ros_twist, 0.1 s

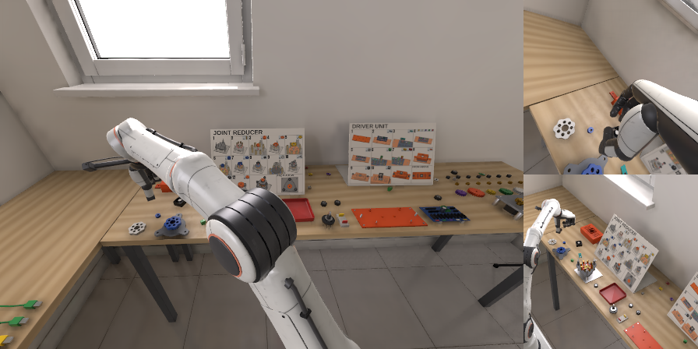R 611 533 125, 0 0 -100, 89 45 0, 14, tips 25 41 155, 25 90 156, 9 62 105, -14 57 93, -30 55 84. Base. Camera 30 155 585, 83 -4 -56, -5 -100 0

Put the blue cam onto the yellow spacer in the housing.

twist: {linear: {x: 0.001, y: 0.006, z: -0.198}, angular: {x: 0.00, y: 0.00, z: 0.00}}
gripper: {position: 0.013}
thumb: {thumb_x: 0.000, thumb_y: 0.000, thumb_z: 0.000}
index: {index_x: 0.000, index_y: 0.000, index_z: 0.000}
middle: {middle_x: 0.000, middle_y: 0.000, middle_z: 0.000}
ring: {ring_x: 0.000, ring_y: 0.000, ring_z: 0.000}
little: {little_x: 0.000, little_y: 0.000, little_z: 0.000}
cmd_vel: {linear: {x: 0.000, y: 0.000}, angular: {z: 0.00}}
